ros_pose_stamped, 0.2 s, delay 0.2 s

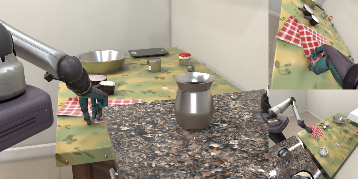R 469 99 17, 2 0 -100, 99 16 2, 28, tips 15 26 124, 24 68 126, 7 68 125, -10 40 66, -22 40 59. Camera -343 -652 483, 77 55 -32, 56 -82 -5
pose: {position: {x: 0.4688, y: 0.0992, z: 0.0171}, orientation: {x: 0.649, y: 0.761, z: 0.009, w: 0.008}}
gripper: {position: 0.0278}
thumb: {thumb_x: 0.0152, thumb_y: 0.0256, thumb_z: 0.1241}
index: {index_x: 0.0237, index_y: 0.0683, index_z: 0.1255}
middle: {middle_x: 0.0066, middle_y: 0.0685, middle_z: 0.1254}
ring: {ring_x: -0.0101, ring_y: 0.0401, ring_z: 0.0661}
little: {little_x: -0.0216, little_y: 0.0395, little_z: 0.0590}

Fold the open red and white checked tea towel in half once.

pose: {position: {x: 0.4685, y: 0.0988, z: 0.0140}, orientation: {x: 0.650, y: 0.760, z: 0.008, w: 0.008}}
gripper: {position: 0.0280}
thumb: {thumb_x: 0.0151, thumb_y: 0.0262, thumb_z: 0.1243}
index: {index_x: 0.0236, index_y: 0.0678, index_z: 0.1257}
middle: {middle_x: 0.0065, middle_y: 0.0681, middle_z: 0.1259}
ring: {ring_x: -0.0101, ring_y: 0.0402, ring_z: 0.0657}
little: {little_x: -0.0213, little_y: 0.0394, little_z: 0.0583}
